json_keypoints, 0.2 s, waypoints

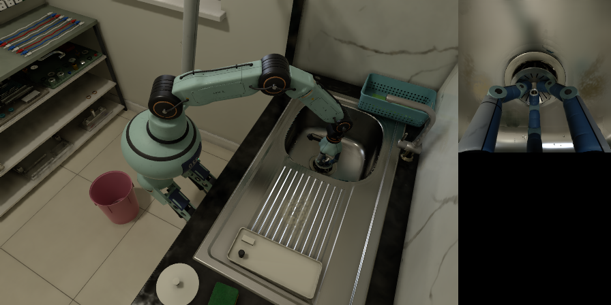R 526 290 670, 0 0 -100, 50 87 0, 8, tips 0 -14 146, 11 6 146, -9 4 146. Base. Camera 548 -624 1714, -31 56 -77, 88 47 -1
{"arm": {"points": [526.1, 290.2, 789.6, 519.0, 277.9, 669.7, 532.9, 302.1, 669.6], "thumb": [0.0, -13.8, 146.2], "index": [10.9, 6.0, 146.0], "middle": [-8.5, 4.4, 146.0]}, "base": [0.0, 0.0, 0.000]}

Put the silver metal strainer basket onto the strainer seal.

{"arm": {"points": [526.0, 289.2, 788.3, 520.9, 280.4, 668.3, 530.9, 297.7, 668.3], "thumb": [1.0, -2.6, 140.2], "index": [-0.8, -4.1, 138.3], "middle": [-2.1, 0.4, 142.7]}, "base": [0.0, -0.3, 0.000]}
